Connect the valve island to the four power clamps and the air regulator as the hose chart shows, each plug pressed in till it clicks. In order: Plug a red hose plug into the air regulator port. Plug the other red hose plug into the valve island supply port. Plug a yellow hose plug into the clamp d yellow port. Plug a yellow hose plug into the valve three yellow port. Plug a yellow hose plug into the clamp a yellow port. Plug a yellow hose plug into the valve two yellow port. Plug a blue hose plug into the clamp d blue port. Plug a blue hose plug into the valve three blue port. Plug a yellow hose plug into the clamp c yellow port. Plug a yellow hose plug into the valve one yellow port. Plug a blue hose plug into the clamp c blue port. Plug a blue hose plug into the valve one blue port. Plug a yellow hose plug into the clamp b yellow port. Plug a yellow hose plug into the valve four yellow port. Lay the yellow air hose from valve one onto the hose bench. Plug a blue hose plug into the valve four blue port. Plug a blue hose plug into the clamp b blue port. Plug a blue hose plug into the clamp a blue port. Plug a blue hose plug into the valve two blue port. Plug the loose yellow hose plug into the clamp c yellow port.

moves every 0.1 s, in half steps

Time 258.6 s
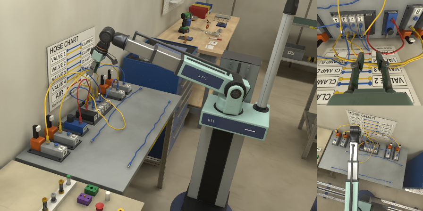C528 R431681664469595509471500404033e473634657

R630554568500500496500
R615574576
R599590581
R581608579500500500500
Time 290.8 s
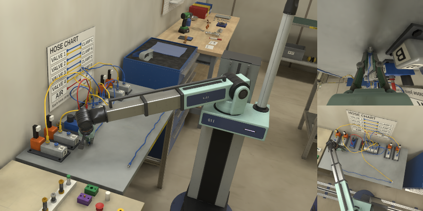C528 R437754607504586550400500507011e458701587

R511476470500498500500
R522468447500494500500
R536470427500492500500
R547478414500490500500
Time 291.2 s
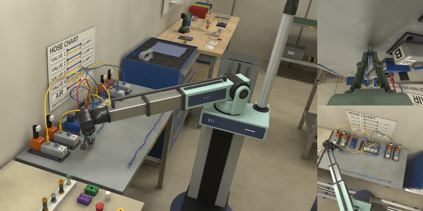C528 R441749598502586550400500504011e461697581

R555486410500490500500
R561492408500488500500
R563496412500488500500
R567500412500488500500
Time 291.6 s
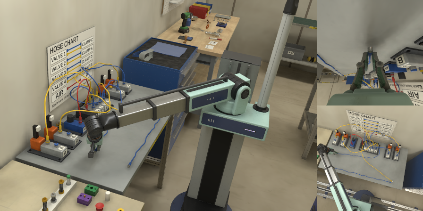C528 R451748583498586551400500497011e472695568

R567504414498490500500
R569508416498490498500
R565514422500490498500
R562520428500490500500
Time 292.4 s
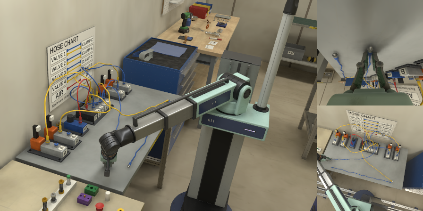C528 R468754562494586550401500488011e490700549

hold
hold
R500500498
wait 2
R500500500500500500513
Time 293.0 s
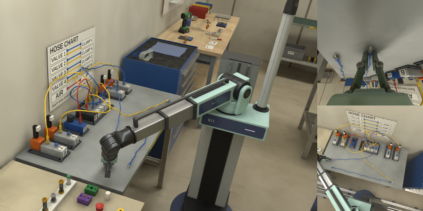C528 R468754562494586550401500487011e491701548

hold
hold
hold
hold
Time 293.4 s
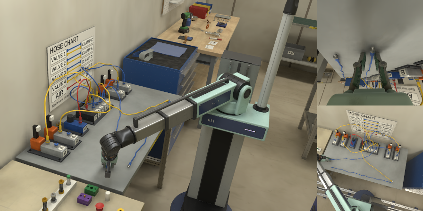C528 R468754562494586550401500487024e491701548

hold
R500500500496500500500
R498500500492500498500
R498500500482500497500
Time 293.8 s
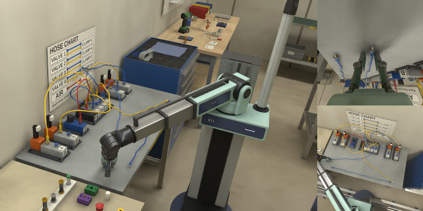C528 R468754562494588548401500487024e491700549

R500500500468500495500
R500500500456500493500
R500502500446500494500
R500502496444500494500
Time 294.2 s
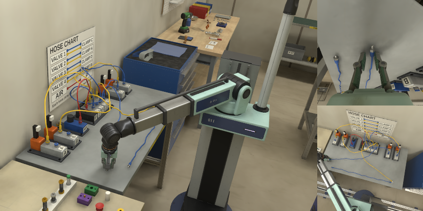C528 R468754562497597525401500487024e490696559

R502500494442500494500
R502498492442500494500
R502498492442500492500
R500498492442500492500
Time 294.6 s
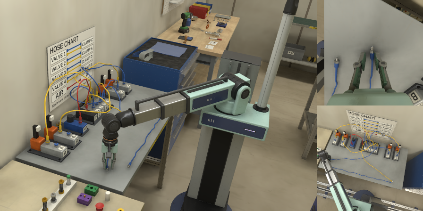C528 R468754560501600492401500487024e489694575

R500498494442500492500
R500498496442500494500
R500498498442502494500
R500498502442502494500
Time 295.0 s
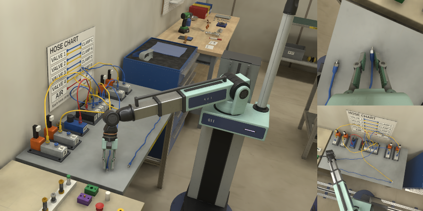C528 R468754559505591460401500487024e488697590

R498498504442500492500
R498500504442500492500
R498502504444500492500
R498502504448500494500
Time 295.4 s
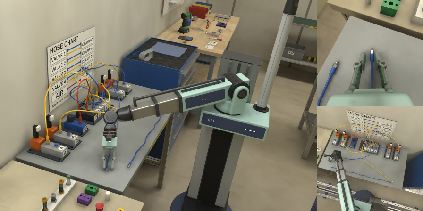C528 R468754560509573432401500487024e486705604

R500502506456500495500
R500502504466500495500
R500502502478500497500
R500502500
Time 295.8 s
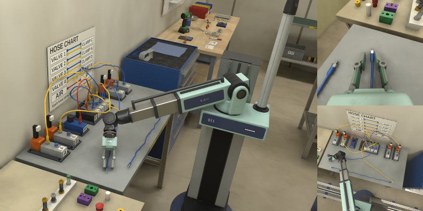C528 R468754561510558419401500487024e485713612

R500502500
hold
R500502500500500500500
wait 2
R500502500500500500490
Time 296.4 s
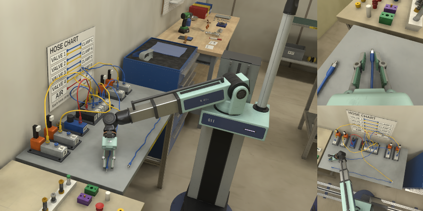C528 R468754561510557419401500487024e485714613

R500502500500500500490
R500502500500500500490
R500502500502500500486
hold
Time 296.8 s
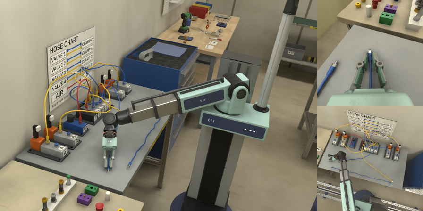C528 R468754561510557419401500487012e485714613

hold
R500500500
R498494502
R498484506502498500500
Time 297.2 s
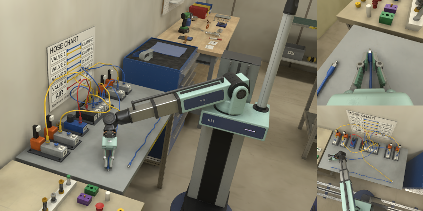C528 R468754561510558419401500487011e485714613

R495454516508494502500
R493424526518488503500
R491404530530478505500
R487398528538472509500
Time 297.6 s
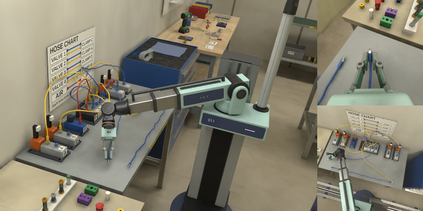C528 R467742565515567427402500479011e483702613

R485408523544466511500
R481420519547466514500
R477432519547464516500
R471442521547464518500
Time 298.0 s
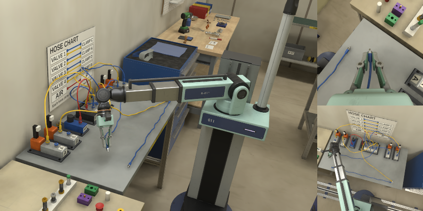C528 R464729569521584451408500460011e476681605

R463450525545464521500
R457456527543464523500
R451462534541464527500
R447468538541464529500
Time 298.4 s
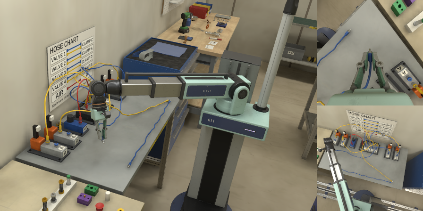C528 R456721573516596477418500442011e471669596

R441472544539466531500
R438478548539466533500
R432484550537466535500
R430490550535464537500
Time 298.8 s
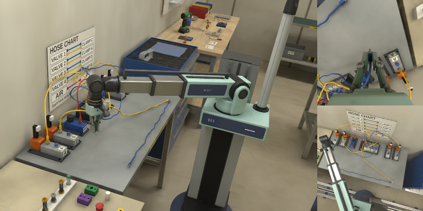C528 R446718581500600500432500427011e469663591

R428498552533464539500
R426504553529464539500
R424512553527464541500
R422520553525464543500
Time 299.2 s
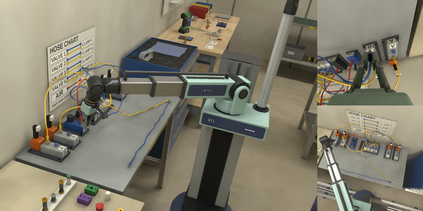C528 R433719590477596514448500414011e470664590

R420526553524466545500
R418528551522466545500
R419534545517470541500
R425536537513474536500
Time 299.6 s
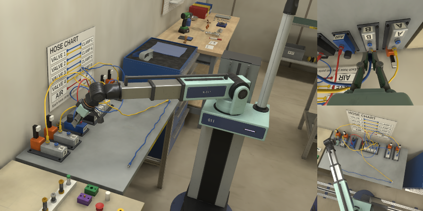C528 R420723598451585519465500406011e471673595

R445544526509482524500
R468546515504488514500
R486538504
R496524500
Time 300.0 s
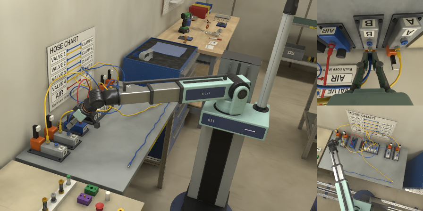C528 R414730601443580517472501404011e470682599

R500512500
hold
hold
hold
